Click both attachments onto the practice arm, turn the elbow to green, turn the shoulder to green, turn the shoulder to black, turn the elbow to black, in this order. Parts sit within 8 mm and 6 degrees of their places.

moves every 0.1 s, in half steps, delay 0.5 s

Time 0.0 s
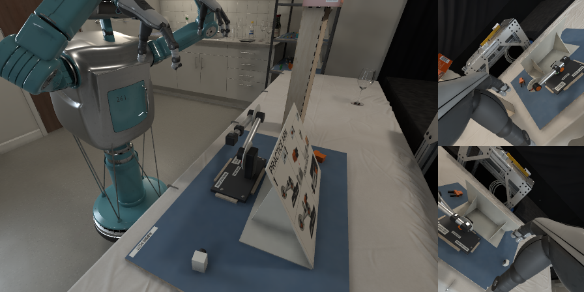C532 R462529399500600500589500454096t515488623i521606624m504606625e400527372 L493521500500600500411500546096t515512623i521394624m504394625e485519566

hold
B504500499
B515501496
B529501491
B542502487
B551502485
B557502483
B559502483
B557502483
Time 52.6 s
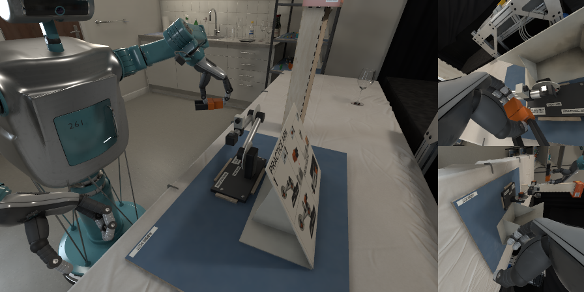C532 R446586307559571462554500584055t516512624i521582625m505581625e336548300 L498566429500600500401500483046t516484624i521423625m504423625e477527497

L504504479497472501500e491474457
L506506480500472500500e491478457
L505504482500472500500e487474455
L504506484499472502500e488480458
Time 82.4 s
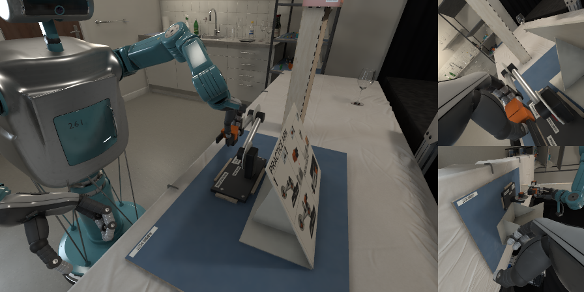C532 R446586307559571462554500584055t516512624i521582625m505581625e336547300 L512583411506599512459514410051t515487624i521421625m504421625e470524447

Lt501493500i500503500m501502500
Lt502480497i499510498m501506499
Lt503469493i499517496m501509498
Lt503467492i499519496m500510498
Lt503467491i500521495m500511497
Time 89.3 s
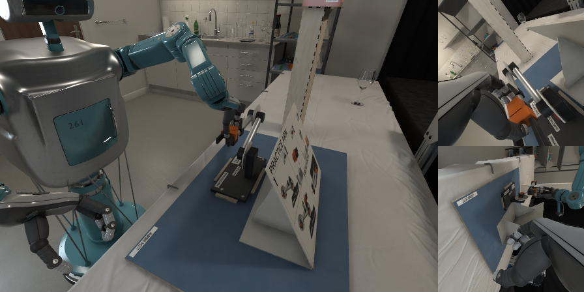C532 R446586307559571462554500584055t516512624i521582625m505581625e336547300 L511582411506599512460513409054t515488624i522419626m504418626e470524447

L505494503496526503500
L504496502499526502500
L503496504499526502500
L504498505496526503500
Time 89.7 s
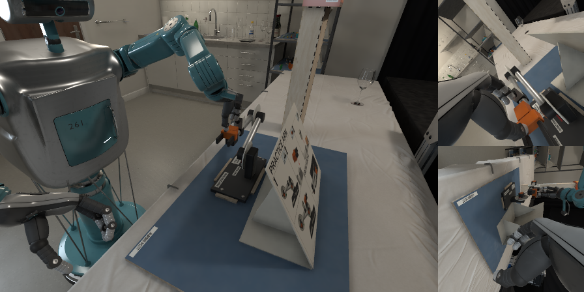C532 R446586307559571462554500584055t516512624i521582625m505581625e336548300 L511577412506599511455513412052t515487624i521420626m504420626e469519449

L504498505496526503500
L504498505496526503500
L503500504496526503500
L503500504496528503500e502488530
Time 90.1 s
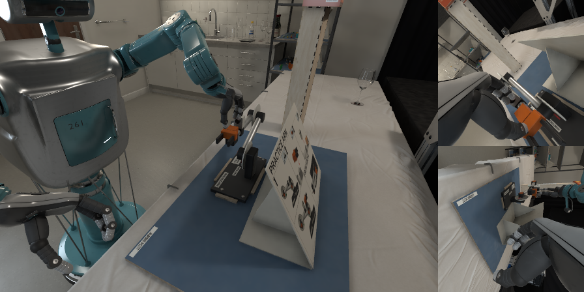C532 R446586307559571462554500584055t516512624i521582625m505581625e336548300 L512576412506599508439510421051t515486624i521420626m504420626e470516456

L503500504498528504500
L503498504499526502500
L504502502499526502500
L502502501499526502500
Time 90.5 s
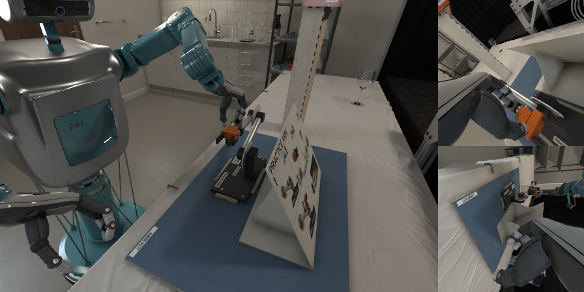C532 R446586307559571462554500584055t516512624i521582625m505581625e336548300 L512575413505600505425507434051t515486624i521420626m504420626e472514463

L501500503499526502500
L501498503499526502500
L502500501499526502500
L502500501499526502500
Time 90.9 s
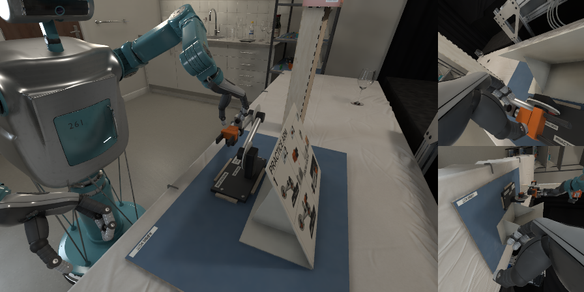C532 R446586307559571462554500584055t516512624i521582625m505581625e336548300 L513575414504600503413505451051t515486624i521420626m504420626e472512469

L501500503499526502500
L499500502501526503500e499498529
L499500502502528501500
L502502501500528500500
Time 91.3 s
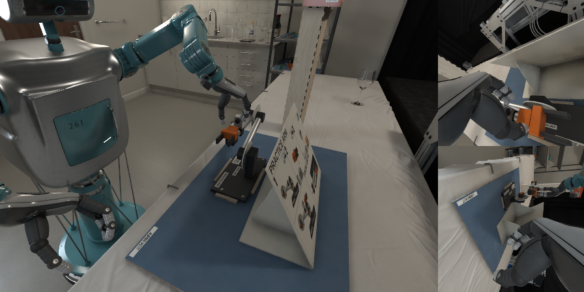C532 R446586307559571462554500584055t516512624i521582625m505581625e336548300 L513575414503600501404504471051t515486624i521420626m504420626e473512477

L502502501499526502500
L501502503499526502500
L500502500499526502500
L500502500499526502500
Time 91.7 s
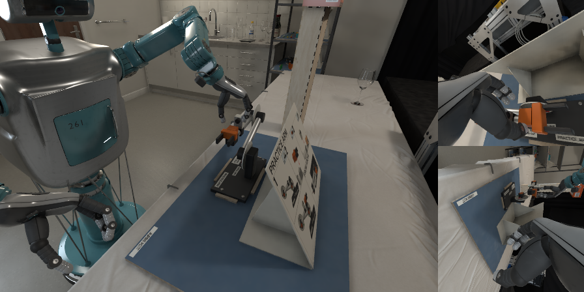C532 R446586307559571462554500584055t516512624i521582625m505581625e336548300 L513575414502600501401502487051t515486624i521420626m504420626e474513481

L502502501499526502500
L502502501499526502500
L500504500501526503500e500506518
L500508500501524503500
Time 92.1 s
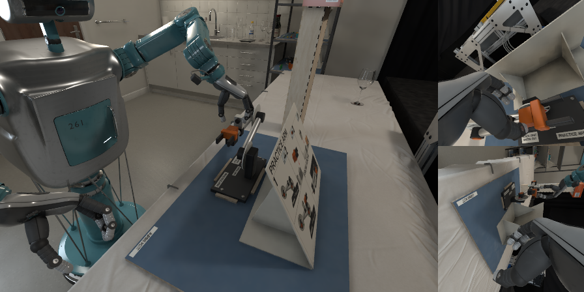C532 R446586307559571462554500584055t516512624i521582625m505581625e336548300 L513575414502600501400502507051t515486624i521420626m504420626e474514487

L500512500500518500500
L500514500498514499500
L500512500500510500500
L500508500500506500500
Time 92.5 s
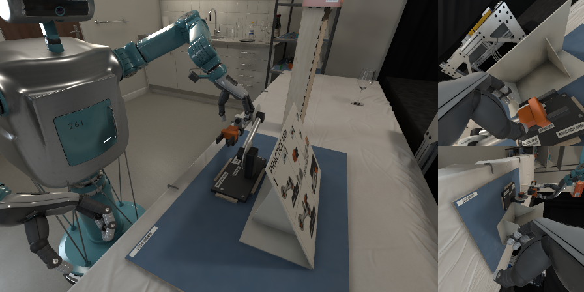C532 R446586307559571462554500584055t516512624i521582625m505581625e336548300 L514576414501600500404501529051t515486624i521420626m504420626e474517493

L500504500
hold
hold
hold
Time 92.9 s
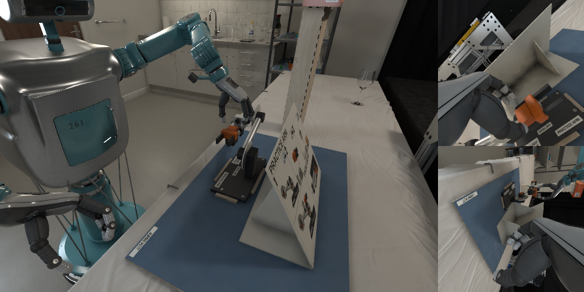C532 R446586307559571462554500584055t516512624i521582625m505581625e336548300 L513578414500600500409500540051t515486624i521420626m504420626e475518495

L498500499 B500501500
L497500496 B501502500
L495500493 B501505500
L492502489 B501507500
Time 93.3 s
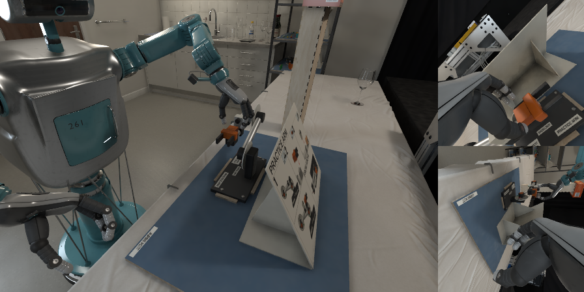C532 R446586307559571462554500584055t516512624i521582625m505581625e336548300 L514579414500600500410500543051t515486624i521420626m504420626e475519496

L487500486 B502509500
L487500482 B502511500
L486500479 B502512500
L484500478e500492478 B502513500
L481498476e498488478 B503514500
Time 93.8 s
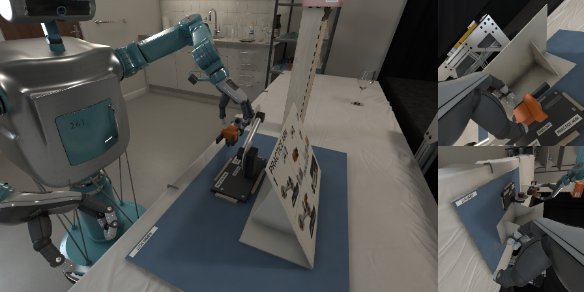C532 R447586308559571462554500584055t516512624i521582625m505581625e336548301 L514579414500600500410500543051t515486624i521420626m504420626e476519496

L481500476 B503515499
L481502476 B503515499
L481500476 B503515500
L481500476 B502514500
